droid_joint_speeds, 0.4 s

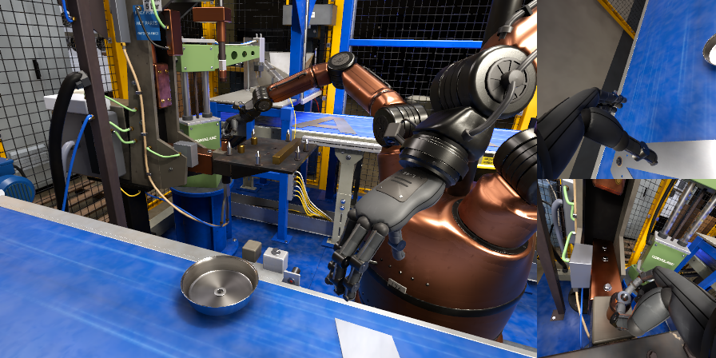R joints 101 45 64 84 -93 24 88, 381 -720 122, 49 8 -87, 17 -98 0, 9, tips 15 24 90, 15 53 91, 5 38 54, -9 36 48. L joints -17 8 -22 115 -42 21 31, 499 256 239, 0 0 -100, -99 -12 0, 81, tips 13 10 103, 18 -89 104, 3 -89 105, -11 -90 102. Torso joints 8. Camera 724 482 463, -37 -84 -38, -92 40 2

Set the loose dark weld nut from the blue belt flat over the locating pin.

[-0.03, 0.02, -0.01, -0.04, 0.01, 0.01, -0.03, 1.00, 0.000, 0.000, 0.000, 0.000, 0.000, 0.000, 0.000, 0.000, 0.000, 0.000, 0.000, 0.000, 0.00, 0.00, 0.00, 0.00, 0.00, 0.00, 0.00, 0.00, 0.000, 0.000, 0.000, 0.000, 0.000, 0.000, 0.000, 0.000, 0.000, 0.000, 0.000, 0.000, 0.000]
